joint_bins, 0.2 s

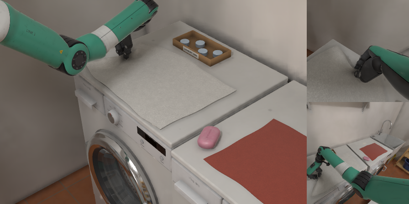R joints -14 38 59 36 -86 -74, 696 289 27, 0 0 -100, 2 100 0, 0, tips 23 49 152, 30 71 154, 6 70 154. Camera -152 -1028 962, 48 64 -60, 79 -62 -4

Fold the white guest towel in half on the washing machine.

129 128 136 128 122 132 0 128 129 128 128 128 128 128 128 128
